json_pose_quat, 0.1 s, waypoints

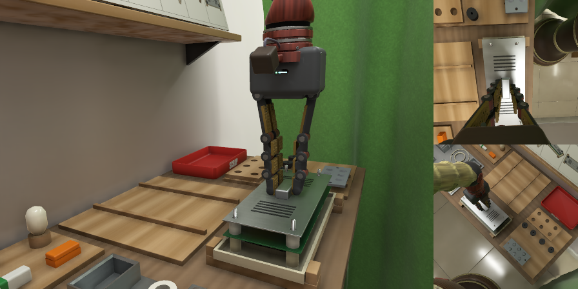R 536 -152 905, -1 0 -100, -79 62 1, 19. Camera 705 248 1056, -16 -96 -22, -98 18 -3
{"arm": {"position": [0.536, -0.152, 0.905], "rotation": [0.005, 0.437, -0.900, -0.003], "gripper": 0.019}}

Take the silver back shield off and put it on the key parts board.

{"arm": {"position": [0.536, -0.154, 0.919], "rotation": [0.003, 0.439, -0.898, -0.001], "gripper": 0.011}}
